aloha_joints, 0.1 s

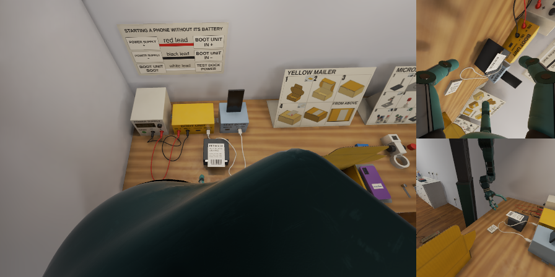R joints 106 -37 140 14 -96 -63, 169 -182 116, 62 -55 -56, 42 -37 83, 126, tips 0 -64 152, 66 38 152, -64 37 153. Torso joints 698. Base. Head -42 62. Camera 78 -43 813, 35 -31 -88, -67 -74 0
[1.857, -0.650, 2.449, 0.250, -1.671, -1.091, 0.85, 0.000, -0.064, 0.152, 0.066, 0.038, 0.152, -0.064, 0.037, 0.153, 0.698, 0.000, 0.000, 0.000, -0.732, 1.081]

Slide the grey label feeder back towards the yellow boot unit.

done
